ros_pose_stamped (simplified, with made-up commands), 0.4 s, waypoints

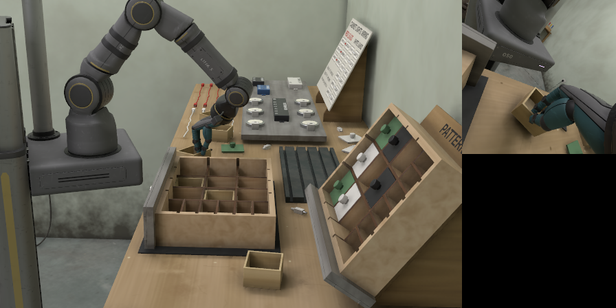R 350 -42 53, -4 3 -100, -55 83 5, 0, tips 13 35 104, 18 45 106, 1 45 104. Base. Camera -85 -1601 593, 30 90 -32, 95 -31 1
pose: {position: {x: 0.3502, y: -0.0415, z: 0.0535}, orientation: {x: 0.290, y: -0.957, z: -0.020, w: 0.014}}
gripper: {position: 0.0000}
thumb: {thumb_x: 0.0130, thumb_y: 0.0347, thumb_z: 0.1040}
index: {index_x: 0.0180, index_y: 0.0445, index_z: 0.1057}
middle: {middle_x: 0.0008, middle_y: 0.0446, middle_z: 0.1043}
base: {forward: 0.0000, left: 0.0000, turn_left: 0.000}

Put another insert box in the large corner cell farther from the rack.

pose: {position: {x: 0.3497, y: -0.0411, z: 0.0592}, orientation: {x: 0.286, y: -0.958, z: -0.020, w: 0.012}}
gripper: {position: 0.0005}
thumb: {thumb_x: 0.0189, thumb_y: 0.0727, thumb_z: 0.0781}
index: {index_x: 0.0150, index_y: 0.0155, index_z: 0.0877}
middle: {middle_x: 0.0047, middle_y: 0.0321, middle_z: 0.0973}
